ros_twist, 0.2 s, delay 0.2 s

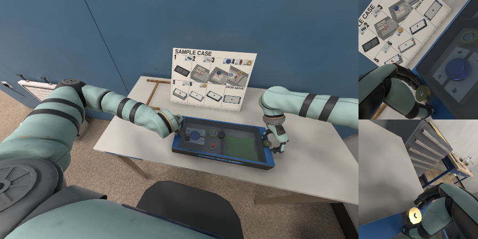R 419 -288 922, 0 0 -100, -80 -60 0, 42, tips 12 12 104, 18 67 105, 4 67 105. L 399 105 922, 0 0 -100, -100 6 0, 42, tips 13 -12 105, 18 -67 105, 4 -67 105. Base. Head 14 49. Camera 113 19 1400, 57 16 -80, 25 -97 -2

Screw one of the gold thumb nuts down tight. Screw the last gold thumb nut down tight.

right_twist: {linear: {x: 0.001, y: -0.002, z: 0.002}, angular: {x: 0.00, y: 0.00, z: 0.00}}
right_gripper: {position: 0.030}
right_thumb: {thumb_x: 0.002, thumb_y: 0.026, thumb_z: 0.000}
right_index: {index_x: 0.000, index_y: -0.018, index_z: 0.000}
right_middle: {middle_x: 0.000, middle_y: -0.022, middle_z: 0.000}
left_twist: {linear: {x: 0.000, y: 0.000, z: 0.000}, angular: {x: 0.00, y: 0.00, z: 0.00}}
left_gripper: {position: 0.030}
left_thumb: {thumb_x: 0.000, thumb_y: -0.026, thumb_z: 0.000}
left_index: {index_x: 0.000, index_y: 0.024, index_z: 0.000}
left_middle: {middle_x: 0.000, middle_y: 0.022, middle_z: 0.000}
cmd_vel: {linear: {x: 0.000, y: 0.000}, angular: {z: 0.00}}
head: {pan: 0.00, tilt: 0.00}
